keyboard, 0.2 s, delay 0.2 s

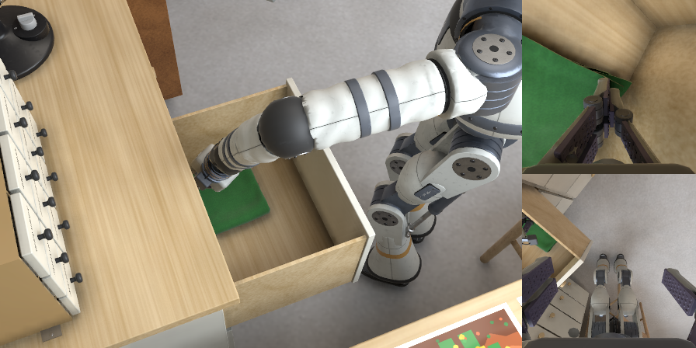R 32 777 911, -1 100 0, 40 0 91, 120. L -135 1133 668, -36 89 28, -69 -46 56, 0. Camera 1739, 0 86 52, 100 0 0

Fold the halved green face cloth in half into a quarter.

L> a9 f1 w3
